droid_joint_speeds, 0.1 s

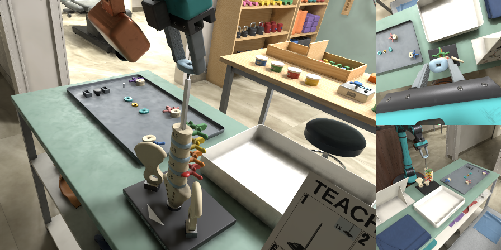R joints 13 -10 94 7 74 166, 621 -100 1123, 39 4 -92, 1 -100 -3, 45. Camera 337 -446 1268, 56 65 -52, 79 -60 10

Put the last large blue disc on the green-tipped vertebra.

[0.00, -0.02, 0.16, 0.01, -0.14, -0.02, 0.68]
